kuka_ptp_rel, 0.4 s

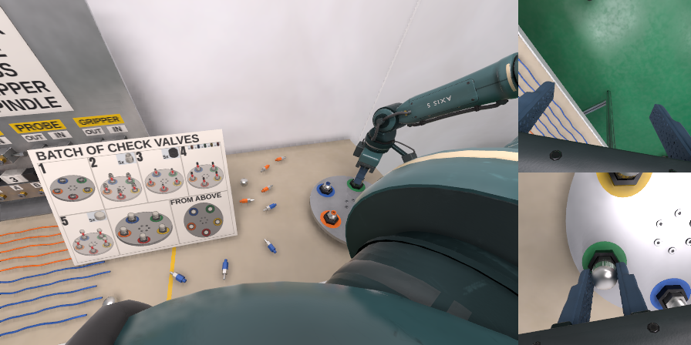R joints 2 115 -45 104 -68 45 155, 276 -556 81, 0 0 -100, -33 94 0, 27. L joints 102 107 -77 131 -76 110 -129, 237 425 265, 0 0 -100, -42 91 0, 110. Torso joints 450. Base. Head -34 45. Camera 97 -45 531, 59 -40 -70, -56 -83 0

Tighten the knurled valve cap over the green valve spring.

R: PTP_REL {A1 -0.01, A2 -0.07, A3 0.13, A4 -0.16, A5 0.15, A6 0.17, A7 -0.06}
R: GRIP(42.2)
L: PTP_REL {A1 -0.01, A2 0.09, A3 -0.06, A4 -0.06, A5 -0.05, A6 -0.05, A7 -0.15}
